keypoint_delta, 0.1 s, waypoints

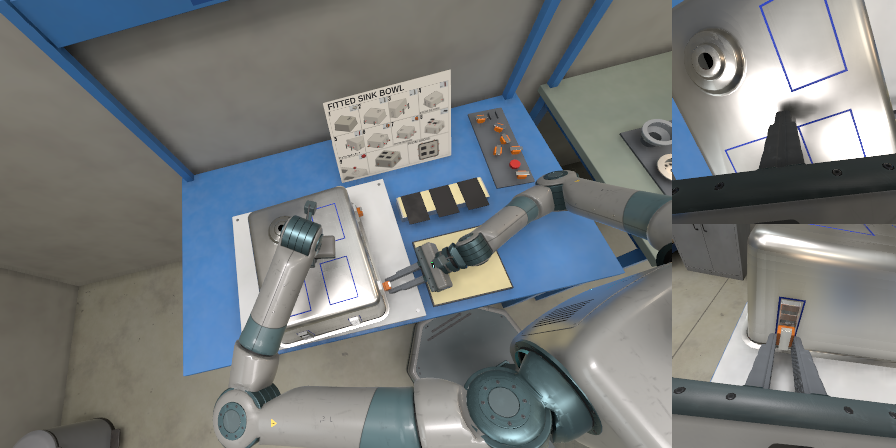R 41 958 203, -80 56 -22, -26 0 97, 23. L -177 830 258, -12 98 13, 99 12 3, 0. Base. Camera 1018, -12 91 39, 99 13 0

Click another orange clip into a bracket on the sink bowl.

R490503497494502524506502480 L502518502500500499500500499 B500500500
